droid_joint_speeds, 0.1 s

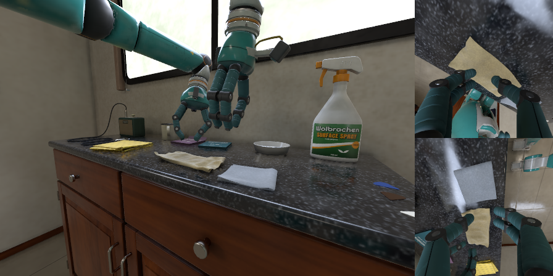R joints 127 14 -64 71 92 -94 -94, 458 186 932, 1 13 -99, -100 3 -1, 34, tips 0 -26 145, 12 25 146, -12 25 146. L joints 126 73 -104 70 -57 99 -34, 531 348 884, -37 -8 -92, 57 -81 -16, 26, tips 0 22 145, 12 -22 147, -12 -22 147. Torso joints 360. Head 33 8. Camera 169 51 941, 83 54 -14, 55 -84 0

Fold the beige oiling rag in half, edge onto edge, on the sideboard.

[-0.01, -0.06, -0.02, -0.07, -0.02, 0.02, -0.02, 0.73, 0.000, 0.000, 0.000, 0.000, 0.000, 0.000, 0.000, 0.000, 0.000, 0.14, 0.34, -0.05, 0.50, -0.16, -0.23, 0.81, 0.78, 0.000, 0.000, 0.000, 0.000, 0.000, 0.000, 0.000, 0.000, 0.000, 0.000, 0.00, 0.00]
